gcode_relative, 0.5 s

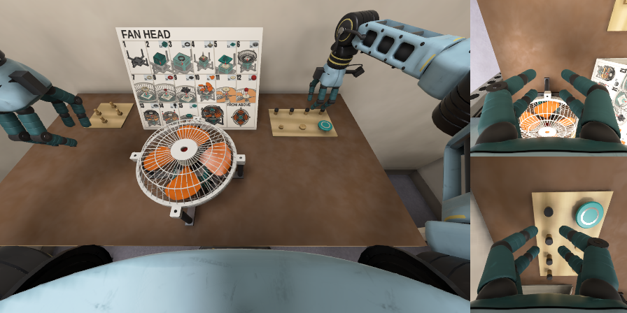R 606 -301 64, 0 0 -100, -100 1 0, 30, tips 19 -23 132, 19 23 131, -19 23 131, -19 -23 131. L 344 350 196, 0 0 -100, 100 -3 0, 36, tips 19 26 131, 19 -26 131, -19 -26 131, -19 26 131. Base. Head 0 57. Camera 123 1 443, 54 0 -84, 0 -100 0

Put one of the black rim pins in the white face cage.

T1 G91 G1 X-0.7 Y2.0 Z-29.2 A0.0 B0.1 C0.5 S10.5
T1 M100 (thumb) 0.0 13.0 0.0
T1 M100 (index) 0.0 -12.3 -0.1
T1 M100 (middle) 0.0 -12.1 0.1
T1 M100 (ring) 0.0 12.3 -0.1
